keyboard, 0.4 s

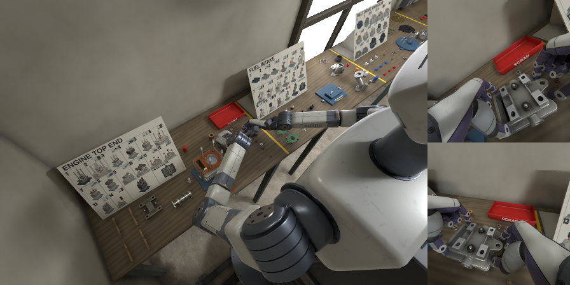R 167 916 626, -48 82 -32, -55 0 83, 16, tips 15 27 123, 15 73 125, 7 44 72, -10 40 63, -21 39 58. L 69 909 567, 7 100 5, 58 1 -81, 53, tips 14 -1 124, 15 -92 125, 6 -45 62, -10 -43 56, -22 -41 51. Base. Camera 950, 0 84 54, 100 0 0

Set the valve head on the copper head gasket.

R> z8 thumb 0 -9 2 index 0 8 1 middle 0 0 3 ring 0 0 3 little -1 0 4 L> x15
